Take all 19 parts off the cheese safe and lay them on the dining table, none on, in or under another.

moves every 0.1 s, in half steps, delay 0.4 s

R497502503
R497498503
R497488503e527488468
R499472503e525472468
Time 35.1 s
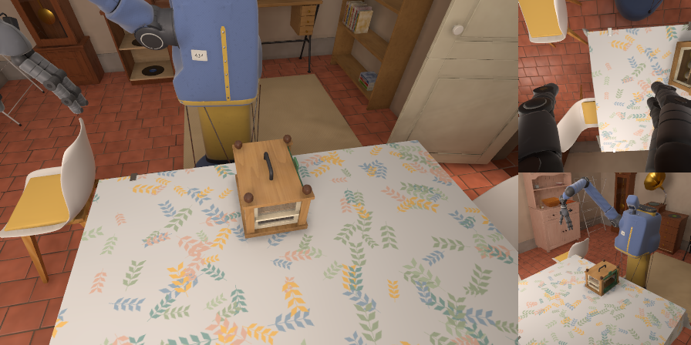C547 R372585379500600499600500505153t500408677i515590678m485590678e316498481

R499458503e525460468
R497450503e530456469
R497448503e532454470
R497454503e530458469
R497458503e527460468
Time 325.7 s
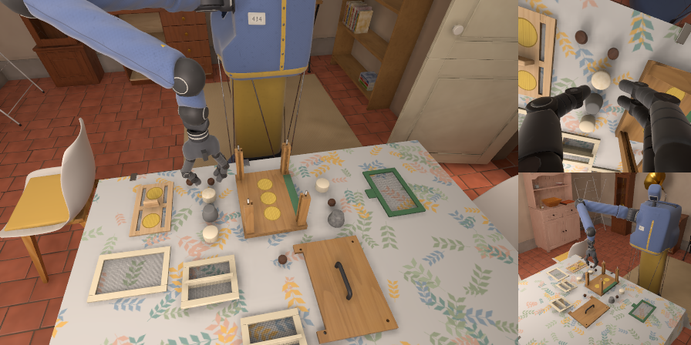C547 R456666399500600499587500550046t500465677i515533678m485534678e362535439

R542446532503434501500m500500501
R545448534503434501500
R548452537500436500500e550468479
R551456540500440500500
R556458542502444499500
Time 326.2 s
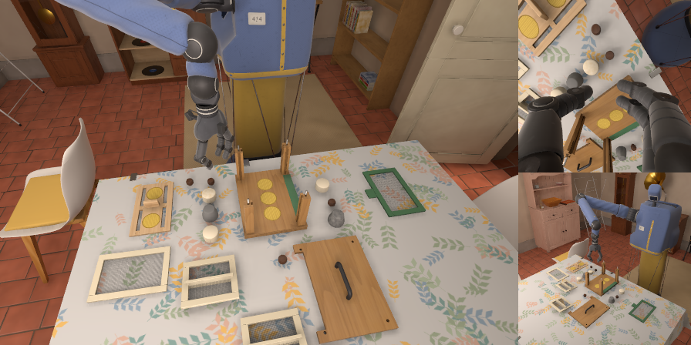C547 R465650405500600500544500590042t500467676i515531678m485532678e368524439

R553474539502462499500
R542494532502480499500
R526512521
R509522509
R501520504500500500500e516522480
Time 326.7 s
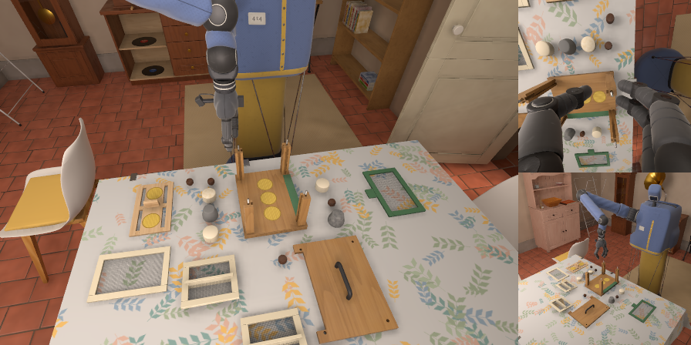C547 R478638415500600499490500600043t500467676i515531678m485532678e377514437

R501510502e516514484
hold
hold
hold
hold
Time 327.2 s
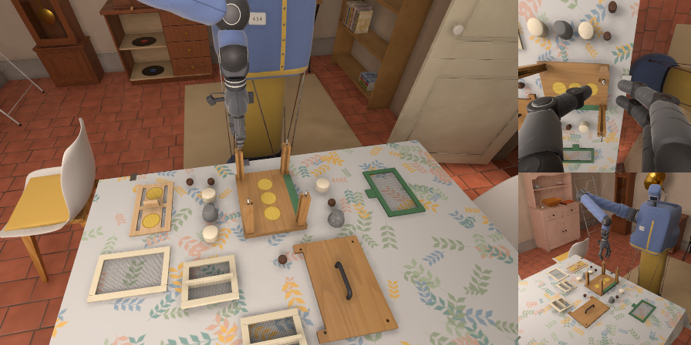C547 R482641418500600500485500599043t500467676i515531678m485532678e381515434

R499522503
R499544503t500503500i500496500m500495500
R499560503t500504500i500495500
R499564503500498500500t500504500m500494500e517550469
R501558504t500504500i500495500m500494500e520542472
R502542506t500504500i500495500m500494500
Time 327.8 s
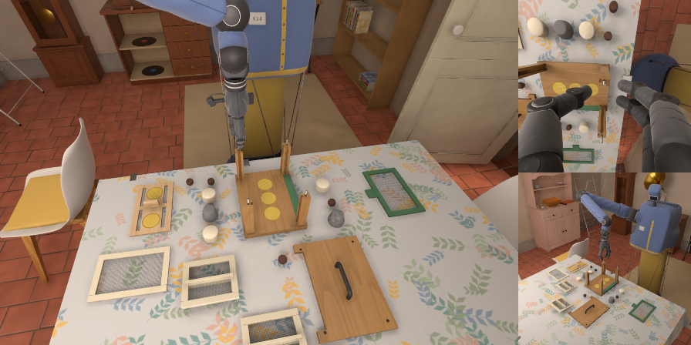C547 R482645418500600500485500599041t500467676i515531678m485531678e381518433

R502522506t500504500i500495500m500494499
R501508504t500504500i500495500m500494499
Rt500504500i500495500m500495500
Rt500499500i500495500m500501500
Rt500501500i500499500m500499500
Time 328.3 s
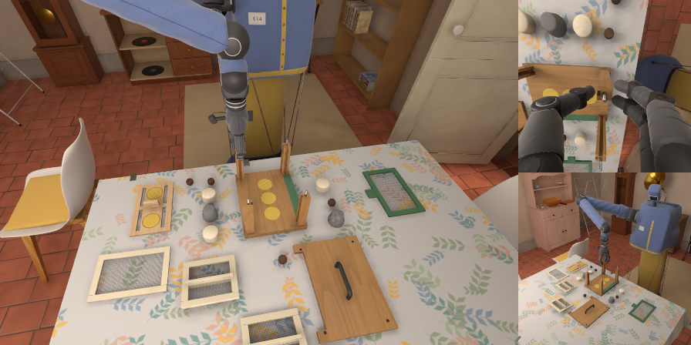C547 R481658418500600500484500599026t500474676i515523678m485522678e383525429

Rt500504499i500498499m500496499
Rt500508498i500496498m500494498
Ri500495498m500494498
R503490503t500507498i500494498m500493498
R503474503
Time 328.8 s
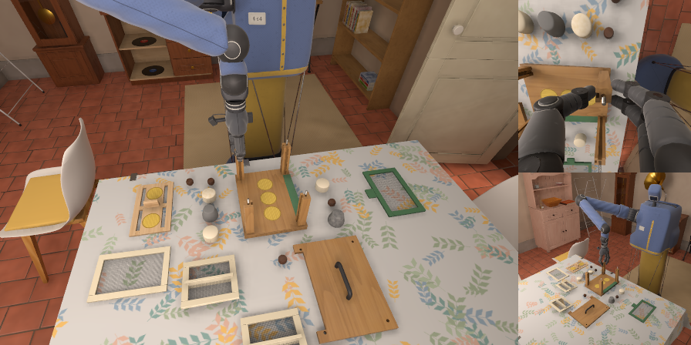C547 R481658418500600500484500599022t500476676i515520678m485520678e383525429

R503448503i500494498
R503422503
R503404501e498454520
R503394501e499448523
R503390501e501450523
R503388503e503454522
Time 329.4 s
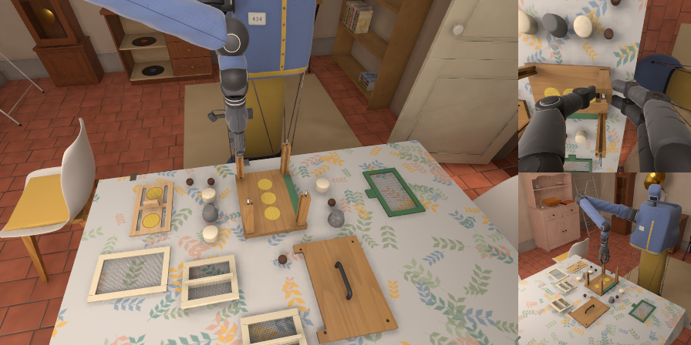C547 R481650418500600500484500599021t500477676i515520678m485520678e381520432

R503400503e512446523
R503418501e522436527
R504444501e523454513
R503474503e520486496
hold
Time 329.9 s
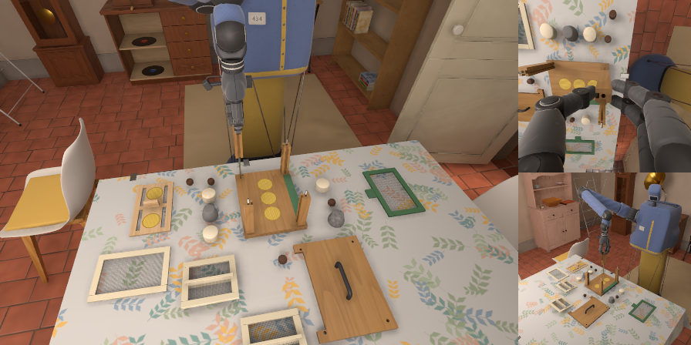C547 R481620418500600500484500599021t500477676i515520678m485520678e377503443

hold
hold
hold
R504498505
R506498504
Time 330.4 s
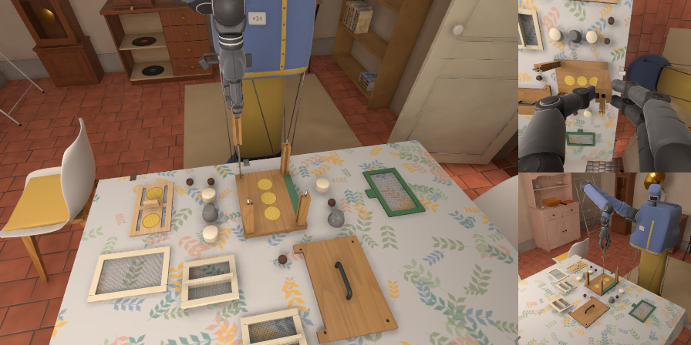C547 R481613417500600500484500599021t500477676i515520678m485520678e378495448

R506498504
hold
hold
R491494492
R480492477497500499500
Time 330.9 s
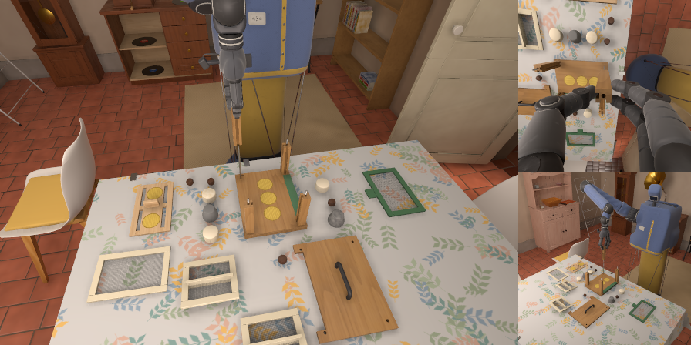C547 R481613418500600500484500599021t500477676i515520678m485520678e378495448

R463506460491500499500
R451530447487502498500
R444548441480500496500e465552491
R441556437473500496500e460556494
R442560441470500497500e458560495
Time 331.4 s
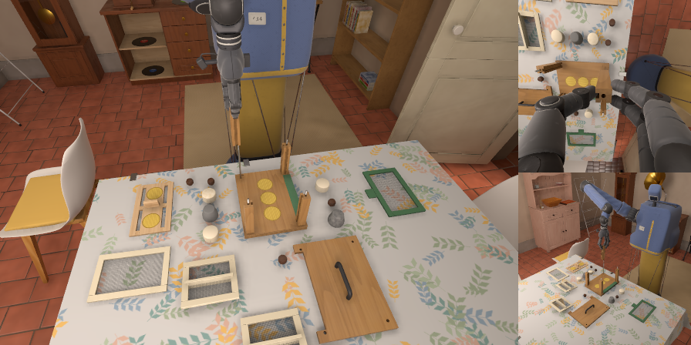C547 R477613412501600498484502599021t500477676i515520678m485520678e374497449

R445564442469500496500e456570496
R445566442469500496500e454574496
R446570444467500496500e454582496
R446572446467500496500e454584501
R447574448469500496500e455586504
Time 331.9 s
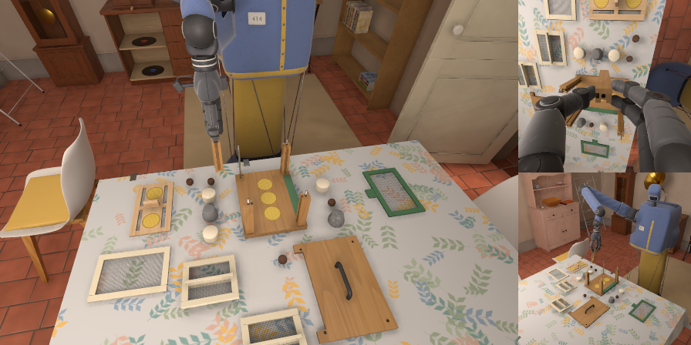C547 R463625397504598479484521596021t500477676i515520678m485520678e360510453

R449576448468500494500e454590509
R451578449468500494500e457594510
R453580453473500496500e465590508
R459578459480500496500e477580501
R472572472487500498500e485580494
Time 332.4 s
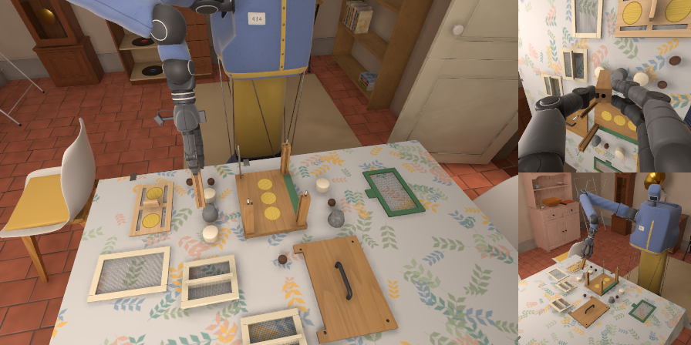C547 R449643380507589455485546588021t500477676i515520678m485520678e345529458

R485558486491500499500e496572487
R495544497e504556482
R499532503t500506498i500496499m500494498e507542483
R501516504t500502500i500499500m500498500e509534482
R502510506t500499500i500501500m500501500e509526484
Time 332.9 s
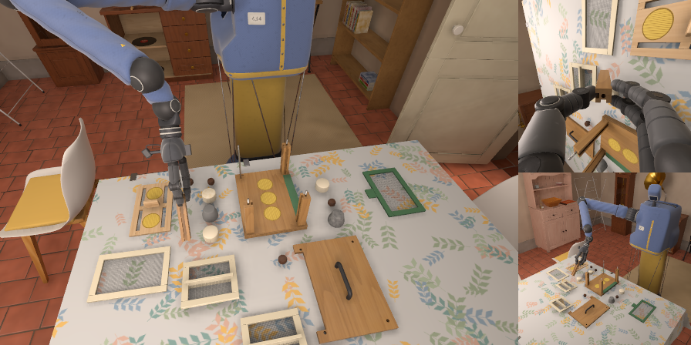C547 R438664368509579440487561578021t500477676i515520678m485520678e336548463

R501512508t500498500i500502500m500502500e509526484
R500520513t500500499i500499500m500500499e509530484
R499528517t500499500i500501500m500501500
R500538519t500496500i500504500m500504500
R501544521t500486500i500515499m500516499
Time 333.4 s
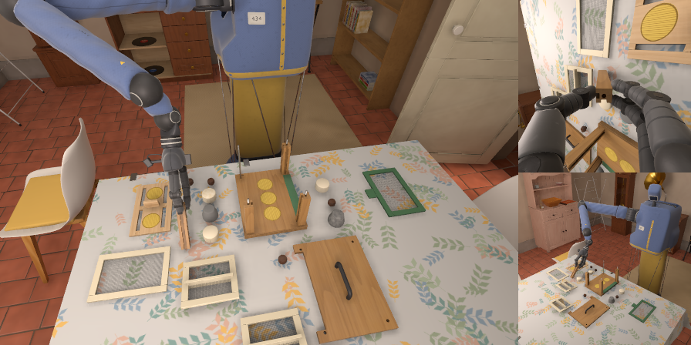C547 R438670369510579439487562578024t500475677i515521678m485521679e334556464

R499550522t500495500i500505500m500506500
R497548518t500492500i500509500m500509500e511538482
R499540515e512532479
R499524515t500493500i500509500m500509500
R499508517
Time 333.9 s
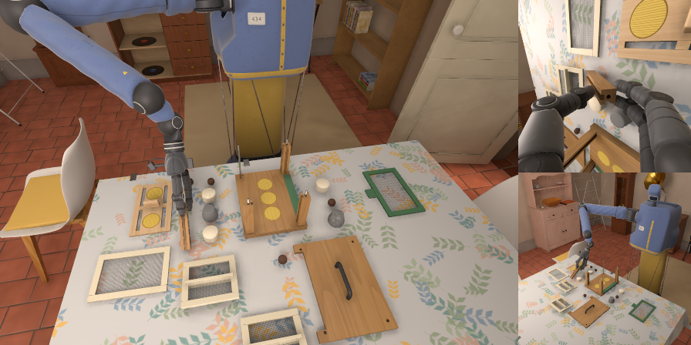C547 R437680373510579439487562578043t500466677i515531678m485531678e333562465

R498498520t500497500
R498500520
R497500518
R497500518
R497500524
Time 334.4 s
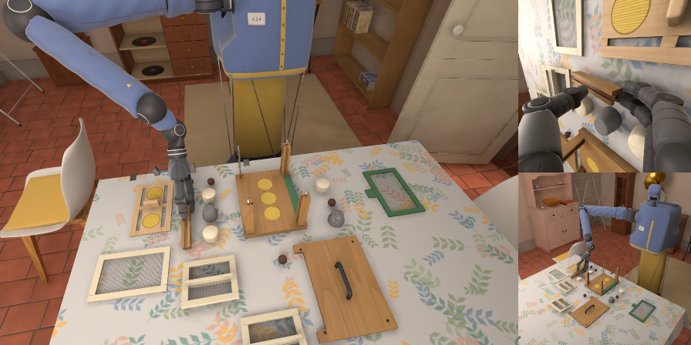C547 R437685377510579439487562578058t500459677i515540678m485540678e331566467

R497500528
R499500522
hold
hold
hold
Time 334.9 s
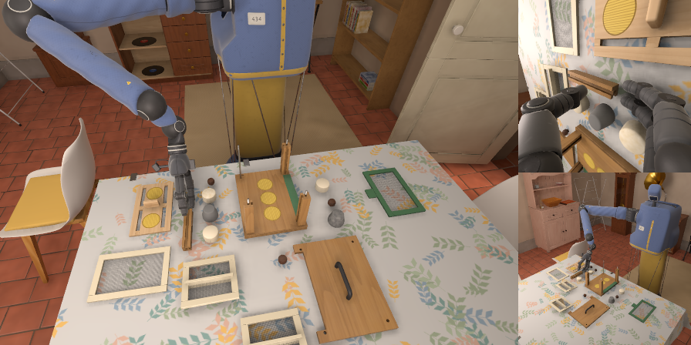C547 R436685382510579439487562578059t500459677i515540678m485540678e329567470

hold
hold
R498500501
hold
hold
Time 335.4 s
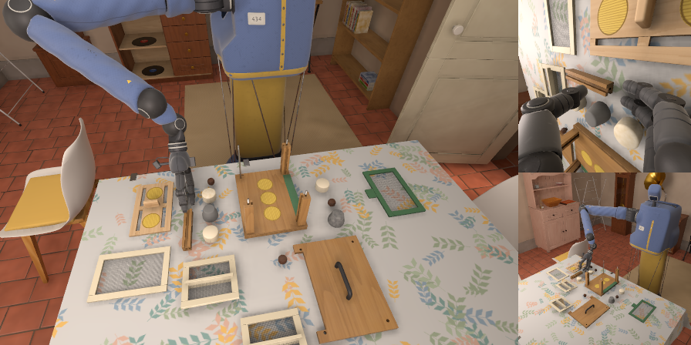C547 R436685383510579439487562578059t500459677i515540678m485540678e329568470

hold
R501476502
R504452501t500504500i500495500m500496500e514478478
R525430492506500500500t500505500m500495500e534460449
R547422482513500502500t500505500i500495500m500495500e562444414
R567418473523500505500t500505500i500495500m500495500e589432388
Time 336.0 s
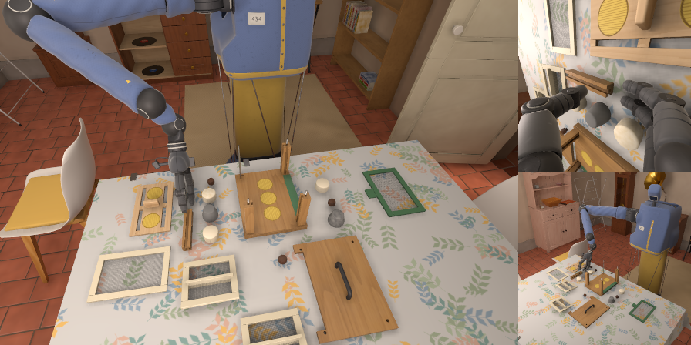C547 R435684383510579439487562578059t500459677i515540678m485540678e328567471

R576422468530500507500t500501500i500498500m500498500e614422373
R582426466535502509500t500505499i500496499m500496499e626420373
R583428466537502509500t500502500i500498500m500499500e630424385
R586430467536502507500t500504499i500497499m500497499
R588434466536502507500t500501500i500499500m500499500
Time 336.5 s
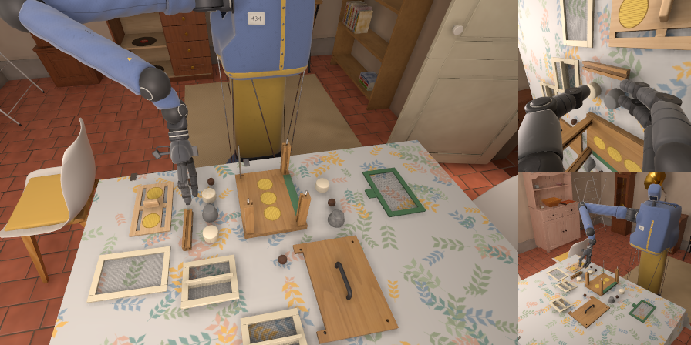C547 R447665378509587451486550585046t500465677i515533678m485534678e341552456

R590438466536500507500t500499500i500501500
R593440463534500508500t500498501
R592444465530500507500i500501500e655470421
R590452468527502506500e654476430
R576468475518502503500e632478447
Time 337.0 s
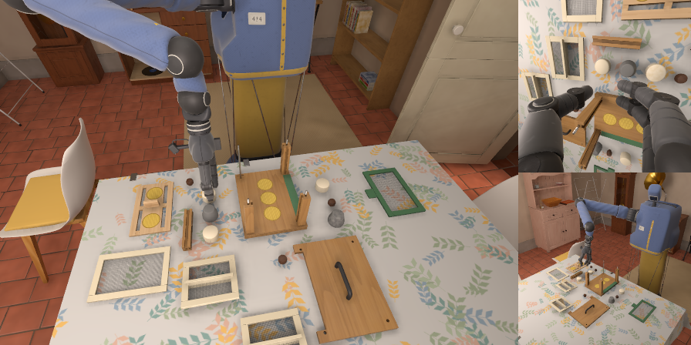C547 R467649370504597477485523596040t500469676i515531678m485532678e370534434

R555488482507500502500e606482463
R527506491e571498474
R510518499
R501520504
R501512502
